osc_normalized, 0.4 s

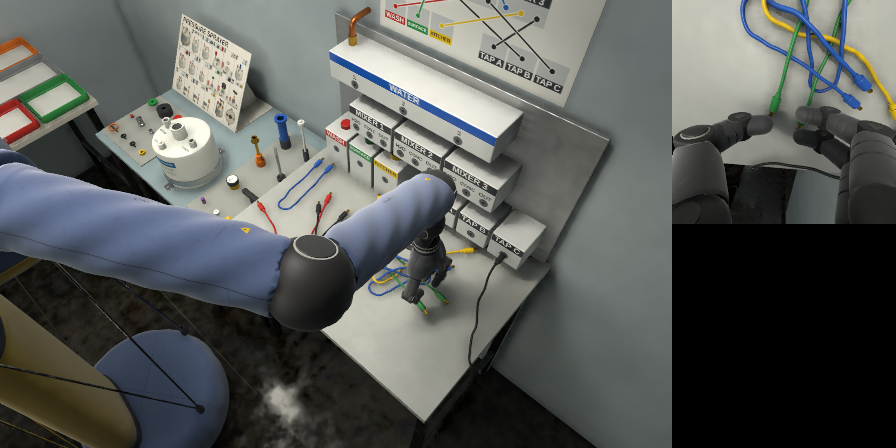R 764 -613 875, 1 -8 -100, 99 16 0, 24, tips 0 -24 159, 15 22 160, -15 22 161. Base. Camera 254 -969 1961, 35 49 -80, 76 -64 -6

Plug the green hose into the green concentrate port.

[-0.072, 0.040, -0.069, -0.002, 0.001, -0.248, 0.68, 0.000, 0.000, 0.000, 0.000, 0.000, 0.000, 0.000, 0.000, 0.000, 0.000, 0.000, 0.000]
